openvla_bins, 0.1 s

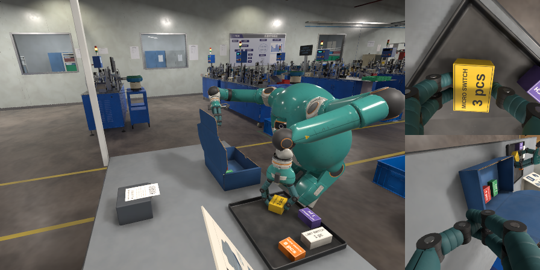R 87 -62 1192, 8 87 -48, 3 -48 -87, 0, tips 0 2 141, 12 0 144, -12 0 144. L 261 236 732, 4 95 32, 80 17 -57, 40, tips 0 29 145, 12 -29 147, -12 -29 147. Base. Camera 1304, -3 -94 -33

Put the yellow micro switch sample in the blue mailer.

128 128 128 128 128 128 0 128 128 128 128 128 128 128 128 128 127 119 126 128 131 129 52 128 128 128 128 128 128 128 128 128 128 128 128
